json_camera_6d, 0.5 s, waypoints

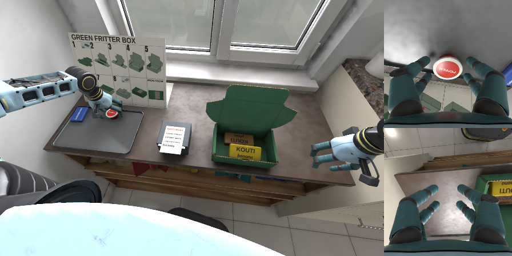R 405 101 471, 2 48 87, -98 -16 11, 34, tips 18 -25 131, 19 25 131, -19 25 131, -19 -25 131. L -371 -72 710, -2 41 91, -99 11 -7, 65, tips 18 41 131, 19 -40 131, -19 -41 131, -19 40 131. Base. Head 17 56. Camera 1319, 0 -56 -83
{"right": {"position": [0.405, 0.101, 0.471], "rotation": [-0.193, 0.860, -0.473, -0.981, -0.159, 0.110], "gripper": 0.034, "thumb": [0.018, -0.025, 0.131], "index": [0.019, 0.025, 0.131], "middle": [-0.019, 0.025, 0.131], "ring": [-0.019, -0.025, 0.131]}, "left": {"position": [-0.371, -0.072, 0.710], "rotation": [0.124, 0.908, -0.401, -0.992, 0.106, -0.066], "gripper": 0.065, "thumb": [0.018, 0.041, 0.131], "index": [0.019, -0.040, 0.131], "middle": [-0.019, -0.041, 0.131], "ring": [-0.019, 0.040, 0.131]}, "base": [0.000, 0.000, 0.000], "head": [0.299, 0.979]}

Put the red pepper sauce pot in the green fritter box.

{"right": {"position": [0.405, 0.101, 0.471], "rotation": [-0.193, 0.860, -0.472, -0.981, -0.159, 0.110], "gripper": 0.034, "thumb": [0.018, -0.025, 0.131], "index": [0.019, 0.025, 0.131], "middle": [-0.019, 0.025, 0.131], "ring": [-0.019, -0.025, 0.131]}, "left": {"position": [-0.371, -0.071, 0.710], "rotation": [0.123, 0.907, -0.402, -0.992, 0.106, -0.066], "gripper": 0.051, "thumb": [0.018, 0.032, 0.131], "index": [0.019, -0.033, 0.131], "middle": [-0.019, -0.032, 0.131], "ring": [-0.019, 0.033, 0.131]}, "base": [0.000, 0.000, 0.000], "head": [0.298, 0.979]}
